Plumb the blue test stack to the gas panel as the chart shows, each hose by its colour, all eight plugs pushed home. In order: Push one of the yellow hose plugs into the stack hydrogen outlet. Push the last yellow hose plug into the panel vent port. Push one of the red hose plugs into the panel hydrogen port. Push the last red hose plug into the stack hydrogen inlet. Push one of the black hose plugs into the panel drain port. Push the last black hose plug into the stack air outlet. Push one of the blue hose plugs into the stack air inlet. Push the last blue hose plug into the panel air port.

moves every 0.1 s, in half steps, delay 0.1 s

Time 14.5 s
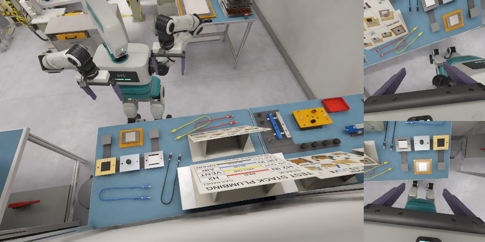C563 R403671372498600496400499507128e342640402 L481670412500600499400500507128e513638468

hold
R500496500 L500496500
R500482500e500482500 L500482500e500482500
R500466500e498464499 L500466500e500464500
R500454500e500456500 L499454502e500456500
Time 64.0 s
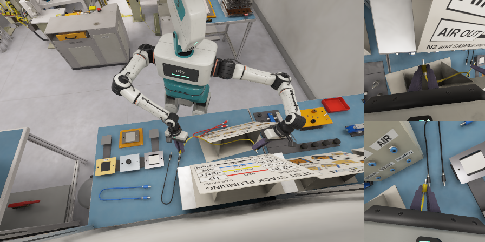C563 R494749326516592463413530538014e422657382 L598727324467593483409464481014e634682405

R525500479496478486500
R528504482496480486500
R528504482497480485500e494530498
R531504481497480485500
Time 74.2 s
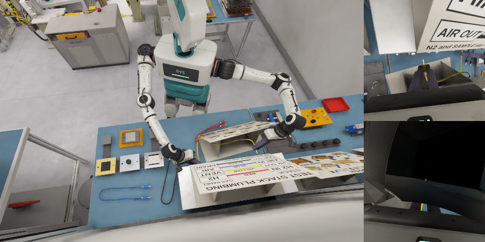C563 R522752305564575485423563491014e446691380 L598727324466593483409463481014e634682405

hold
R499500502
hold
hold
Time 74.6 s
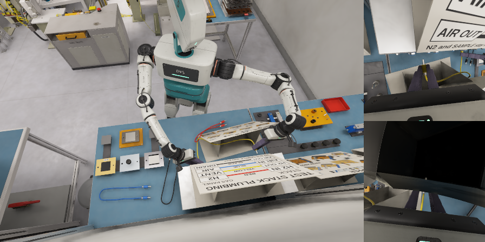C563 R522752306564575485423563491030e444691380 L598727324466593483409463481014e634682405

hold
R500500497
hold
R501500498
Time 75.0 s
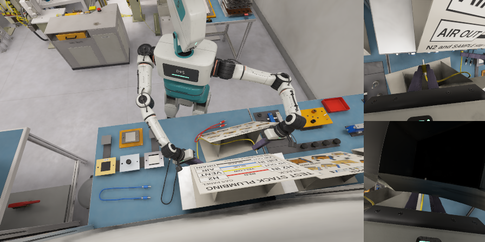C563 R522752305564575485423563491030e444691380 L598727324466593483409463481014e634682405

hold
hold
R489488504
R477474512498500499500
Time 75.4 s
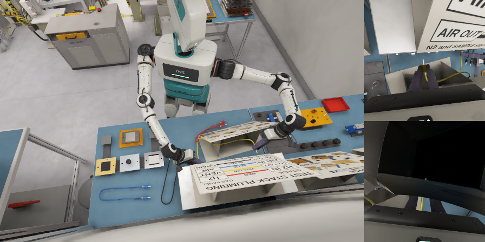C563 R522752305564575485423563491030e445691380 L598727324466593483409463481014e634682405

R462462518494498498500
R456456526492494494500
R453458529488488490500
R453464532483484486500
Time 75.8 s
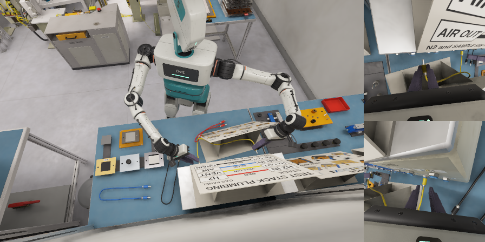C563 R513743310567573483426565485030e428689381 L598727324466593483409463482014e634682405

R454468534480482486500e416512532
R454466534479482485500
R455466536478482482500
R455468536478482482500
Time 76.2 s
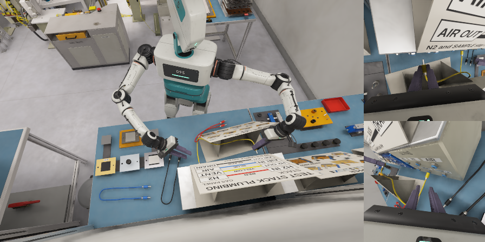C563 R503736317576562481436569466030e409692388 L598727324466593483409463482014e634682405

R455468533480480483500
R457468530479480485500
R458470523479482485500
R459472518480482483500e479518529
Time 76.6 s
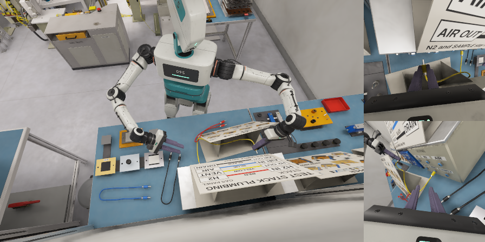C563 R492729324586549483451568446030e398698397 L598727324466593483409463482014e634682405

R460472514478482482500
R460472514477482484500
R460474514479482485500
R459472513479482485500
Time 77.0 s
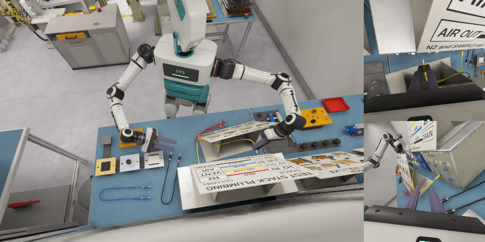C563 R483722328593535488467563430030e394702402 L598727324466593483409463481014e634681405

R457472514477482484500
R459474515479482485500
R469480513483486489500
R478484508488490490500
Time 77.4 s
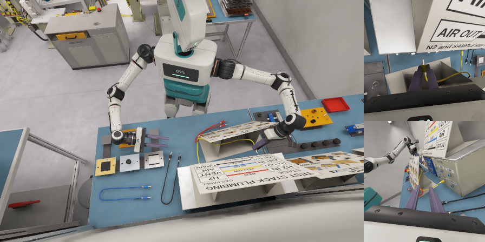C563 R474716331597523496484553417030e393705404 L598727324466593483409463482014e634682405

R489492504494494495500
hold
hold
R500500500
hold
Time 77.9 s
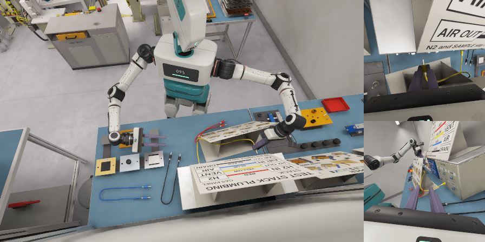C563 R472715332598520499489550414030e394706404 L598727324466593483409463481014e634682405

L497500497 B500500501
R503500500 B500500503
R504500498500498500500 L497500497500502500500 B500500506
R507500498 L494500495 B500500508
R510498498500498500500 L489500494500502500500 B500500510
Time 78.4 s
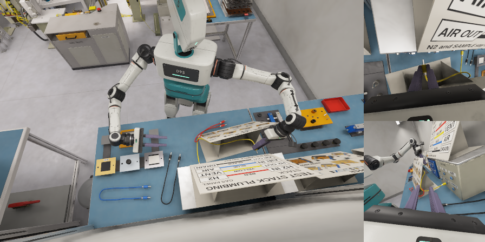C563 R473715331598520500490550414030e395706403 L599727324466593483409463481014e634681406

R510500498 L486500491500504500500 B500500511
R508500499500498500500 L483498489500504500500 B500500513
R507500498 L480498486500504500500 B500500516
R507500498500498500500 L477500484500506500500 B500500518
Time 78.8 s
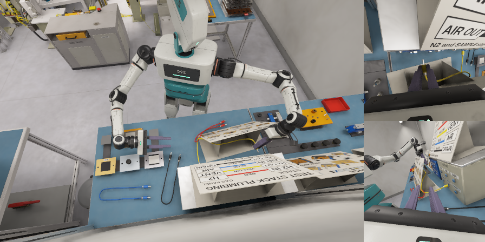C563 R479715330598520505494550414030e398705398 L600727325467593483409463480014e635679408

R508500499 L476502482500508500500 B500500519
L471500479500508500500 B500500519
R506500499e500494497 L468498476500508500500 B500500521
R504500498500498500500 L466498475500508500500 B500500522
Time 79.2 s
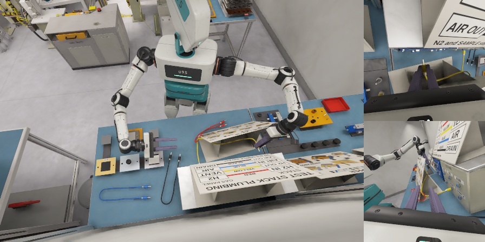C563 R487715328597520511500550414030e403705391 L602727326467593483409464479014e637674410

R504500498 L466502475500508500500 B500500523
L463500472499508502500 B500500523
R502500501 L462498471499508502500 B500500523
R502500501 L460500473500510500500 B500500523
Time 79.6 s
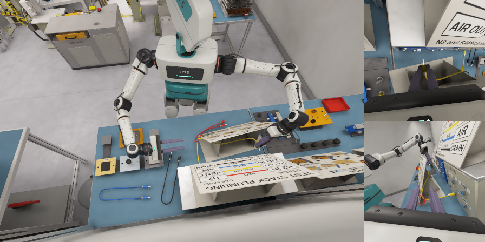C563 R497715327596520519507550414030e408704383 L603727327467593482410463478014e637669411

L460500470500510500500 B500500523
L460500470498510499500 B500500523
L462498471498510499500 B500500523
L462498471500510500500 B500500522
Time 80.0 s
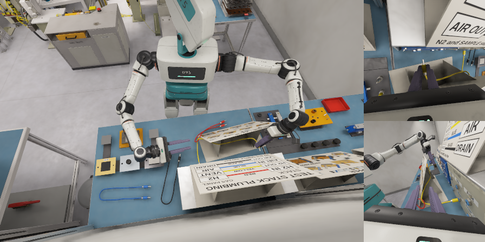C563 R506715327595520526513550415030e413704376 L603727327467593482410463478014e637664412

R497500500 L462500471500508500500 B500500520
R496500499 L463500472500508500500e481482463 B500500519
R496500499 L463500475500508500500 B500500518
R496498499500502500500 L468498476500508500500 B500500517
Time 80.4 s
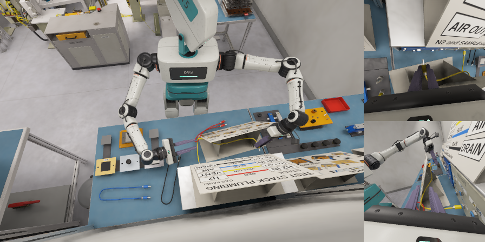C563 R513715328593520532518550416030e417705371 L603727327467593483409464478014e636660411

R494498501 L469500477500508500500 B500500515
R494500501 L472500480500508500500 B500500513
R493500499500502500500 L474498481499506502500 B500500511
R493500499 L476500482499504502500 B500500509
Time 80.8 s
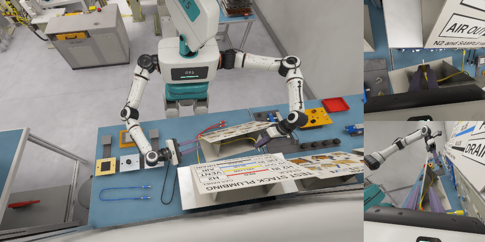C563 R518715328591520535521550416030e420705367 L602727326467593483409464479014e634658410

R493500499500502500500 L480500486498504499500 B500500506
R491500498 L485500487498504499500 B500500504
R490502500500502500500 L488500490500504500500
R493502499 L489500494e492490488
